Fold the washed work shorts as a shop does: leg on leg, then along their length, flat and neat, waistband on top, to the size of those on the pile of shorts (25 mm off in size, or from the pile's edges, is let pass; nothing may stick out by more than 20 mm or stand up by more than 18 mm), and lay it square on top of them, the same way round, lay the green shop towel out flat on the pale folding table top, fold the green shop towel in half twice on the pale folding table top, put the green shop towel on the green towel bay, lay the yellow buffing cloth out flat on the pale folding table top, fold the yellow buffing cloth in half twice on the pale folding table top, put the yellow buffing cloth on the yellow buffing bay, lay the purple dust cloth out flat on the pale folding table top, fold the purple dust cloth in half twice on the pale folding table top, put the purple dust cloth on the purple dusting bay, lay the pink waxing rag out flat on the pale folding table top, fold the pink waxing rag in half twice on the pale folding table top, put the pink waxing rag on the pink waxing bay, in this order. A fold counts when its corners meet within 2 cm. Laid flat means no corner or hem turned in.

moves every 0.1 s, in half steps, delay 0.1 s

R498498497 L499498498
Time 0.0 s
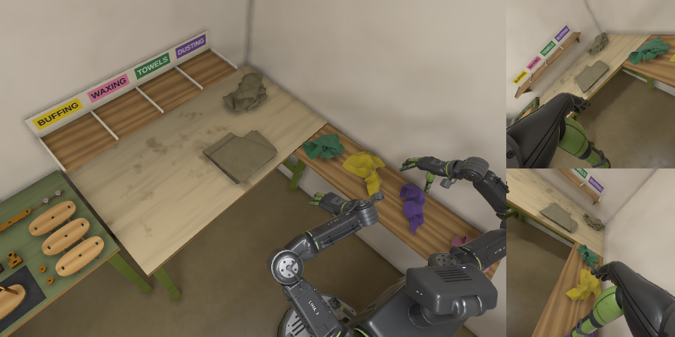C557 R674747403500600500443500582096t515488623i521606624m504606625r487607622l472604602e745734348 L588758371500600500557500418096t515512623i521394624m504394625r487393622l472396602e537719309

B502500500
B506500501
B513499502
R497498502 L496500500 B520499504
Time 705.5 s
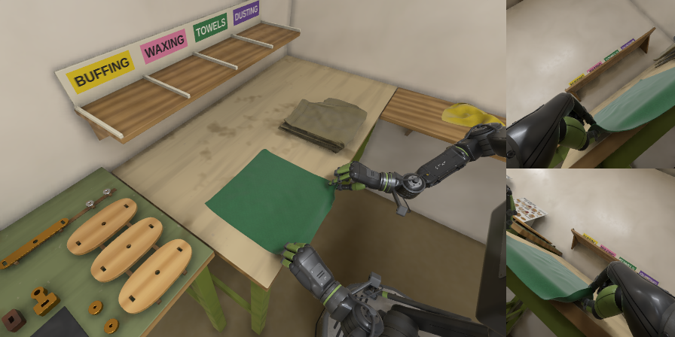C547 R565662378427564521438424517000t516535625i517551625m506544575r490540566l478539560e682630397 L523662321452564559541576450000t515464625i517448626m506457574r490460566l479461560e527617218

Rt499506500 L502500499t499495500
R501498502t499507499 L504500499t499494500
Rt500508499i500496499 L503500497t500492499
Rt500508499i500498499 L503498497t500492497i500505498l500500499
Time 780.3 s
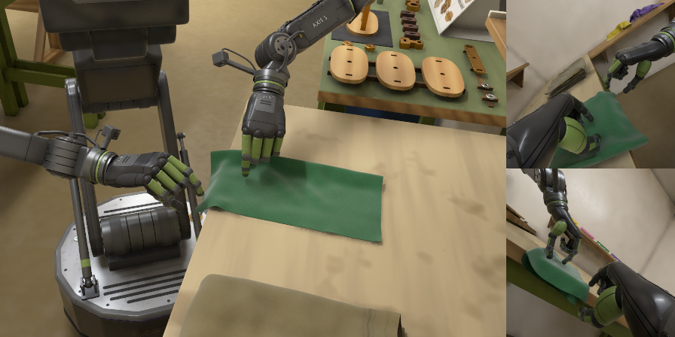C539 R480646410574564480562423483027t515518624i515576625m506544575r490540566l479539560e357612425 L506641429489597477509524597014t515474625i515433625m506456574r490460566l479461560e566579516

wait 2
L500496502t500504500
L500492502
L500484500t500502500
L498478500t501498500
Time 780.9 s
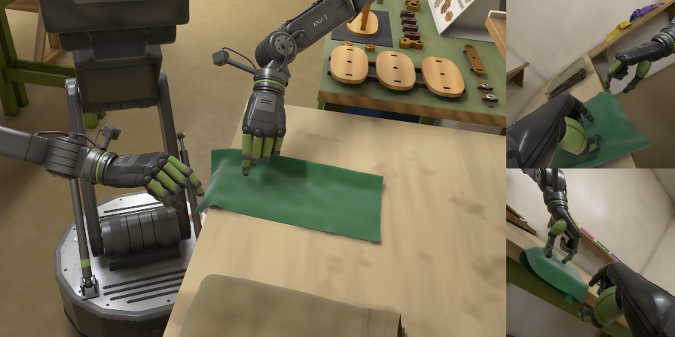C539 R480646410574564480562423483027t515518624i515576625m506544575r490540566l479539560e357612425 L506640430489597477509524597017t515477625i515433625m506456574r490460566l479461560e566579517

L498474500t501496500
L498474500
L498478500t500498500
L498484502
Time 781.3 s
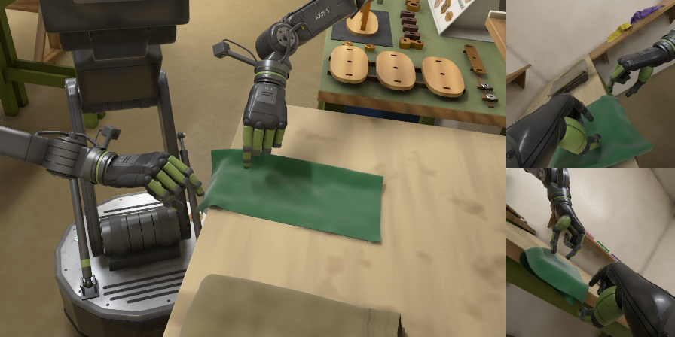C539 R480646410574564480562423483027t515518624i515576625m506544575r490540566l479539560e357612425 L506636429489597477509524597014t515474625i515433625m506456574r490460566l479461560e566577517

L498490502
hold
hold
hold
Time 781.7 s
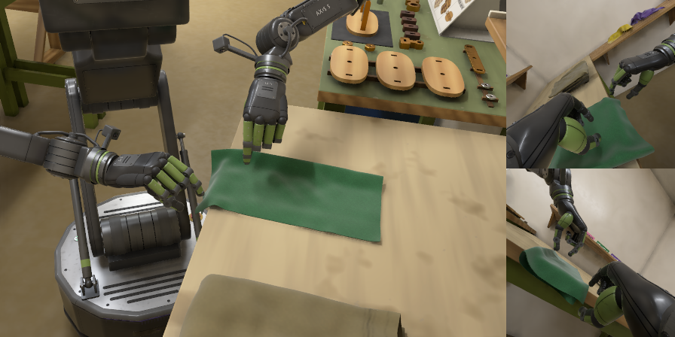C539 R480646410574564480562423483027t515518624i515576625m506544575r490540566l479539560e357612425 L506634429489597477509524597013t515473625i515433625m506456574r490460566l479461560e566576517

L515498491
L536500478500502500500
L552500467
L563500464500502500500
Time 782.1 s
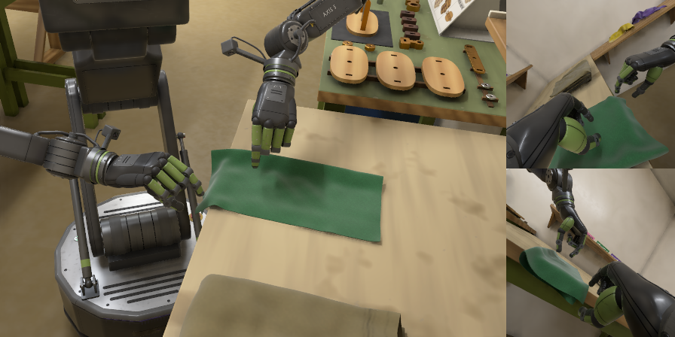C539 R480646410574564480562423483027t515518624i515576625m506544575r490540566l479539560e357612425 L511634426489597477510524597013t515473625i515433625m506456574r490460566l479461560e567575518

L569500461500504500500
L571500463
L565498464498502500500
L558496468498502500500
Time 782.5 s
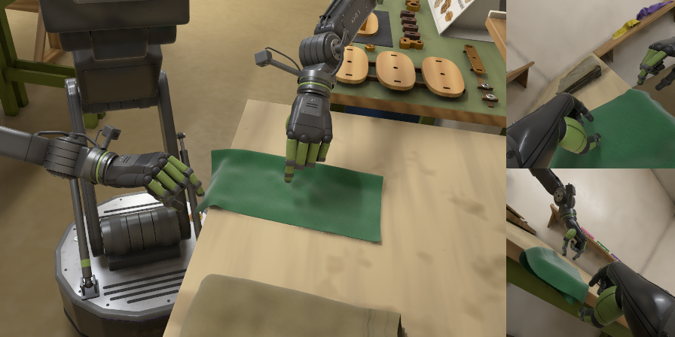C539 R480646410574564480562423483027t515518624i515576625m506544575r490540566l479539560e357612425 L528635417488597477512524596013t515473625i515433625m506456574r490460566l479461560e567572517

L546498475500504500500
L535502480
L527506488500502498500
L519510493
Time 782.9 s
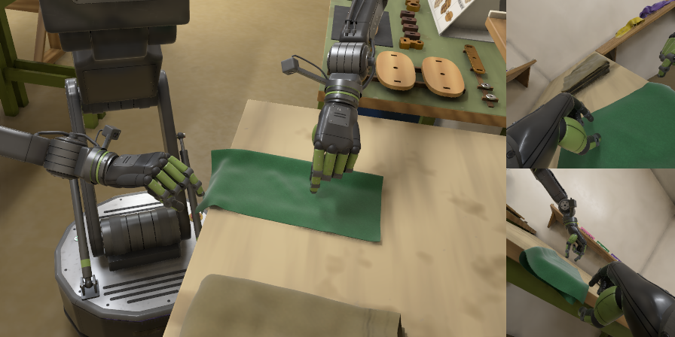C539 R480646410574564480562423483027t515518624i515576625m506544575r490540566l479539560e357612425 L536636412487597478514524596013t515473625i515433625m506456574r490460566l479461560e567571515

L512512495
L508516497
L504516496
L500512498
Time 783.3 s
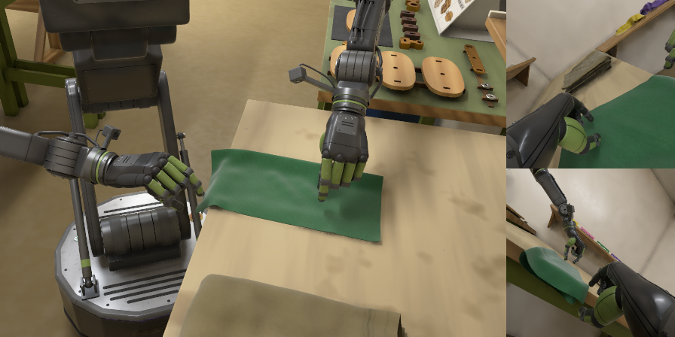C539 R480646410574564480562423483027t515518624i515576625m506544575r490540566l479539560e357612425 L539639411488597478514524596013t515473625i515433625m506456574r490460566l479461560e567572514

hold
L500500502
hold
L498498502
hold
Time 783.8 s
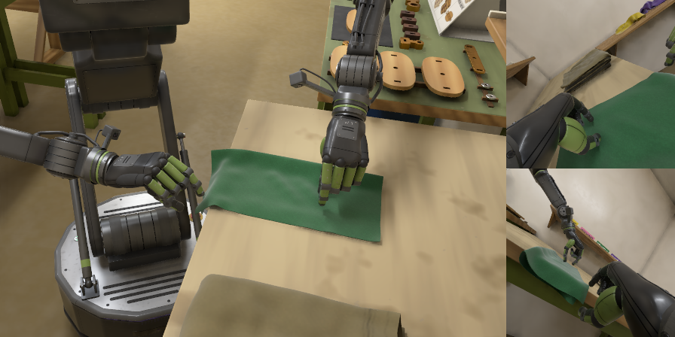C539 R480646410574564480562423483027t515518624i515576625m506544575r490540566l479539560e357612425 L540641411488597478514524596013t515473625i515433625m506456574r490460566l479461560e567572513

hold
L498498502
L498500502
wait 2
L498500500
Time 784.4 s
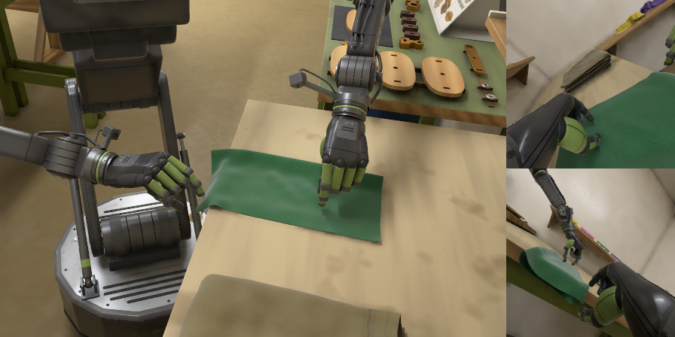C539 R480646410574564480562423483027t515518624i515576625m506544575r490540566l479539560e357612425 L540641411488597478514524596013t515473625i515433625m506456574r490460566l479461560e567573513

hold
hold
L502500502
L506500500
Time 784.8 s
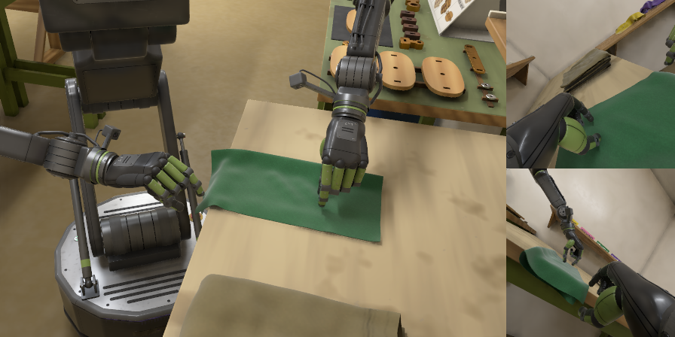C539 R480646410574564480562423483027t515518624i515576625m506544575r490540566l479539560e357612425 L540641411488597478514524596013t515473625i515433625m506456574r490460566l479461560e567573513

L510498499
L510498499
L510500499
L508498499t499501499
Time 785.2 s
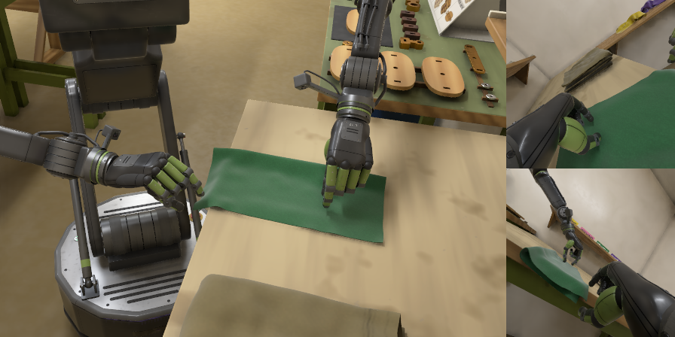C539 R480646410574564480562423483027t515518624i515576625m506544575r490540566l479539560e357612425 L542641410488597478514524596012t516472625i515433625m506456574r490460566l479461560e567572512

L504498500t498501499
hold
Lt498501500
hold
Lt499501501
Lt499501501
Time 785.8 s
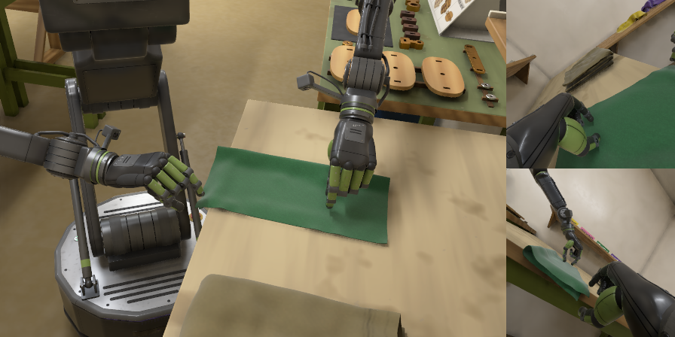C539 R480646410574564480562423483027t515518624i515576625m506544575r490540566l479539560e357612425 L543641410488597478514524596013t514473624i515433625m506456574r490460566l479461560e567572512

hold
R502496498 L498494502
R507494492 L498490502
R513494489 L498486502t500501500
R515494487 L498482500t501500500
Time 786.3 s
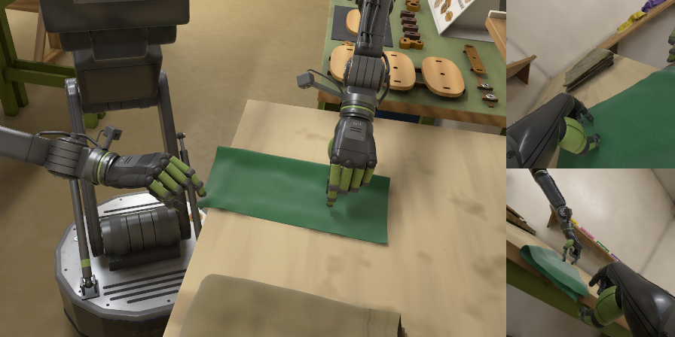C539 R481645409574564480562423483027t515518624i515576625m506544575r490540566l479539560e358612425 L543640410488597478514524596014t514473625i515433625m506456574r490460566l479461560e567572513

R517494485 L498480500
R517494485 L496480500
R517496491e519498487 L496484500
R512498497 L494488504
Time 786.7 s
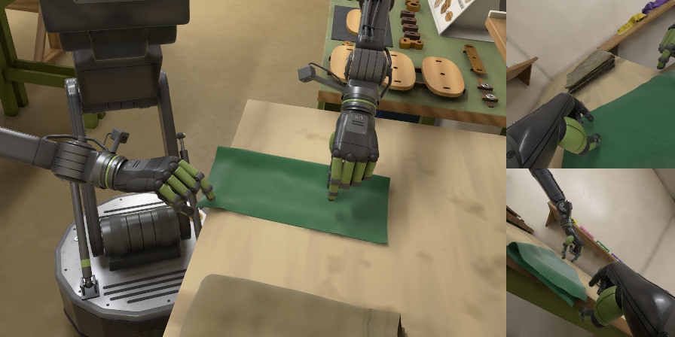C539 R485644406574564480562423483027t515518624i515576625m506544575r490540566l479539560e361612424 L543637410488597478514524596014t515474625i515433625m506456574r490460566l479461560e567571514

R512498499 L485490511
R510498499 L477490516
R508498497 L466492524
R508498497 L460492525
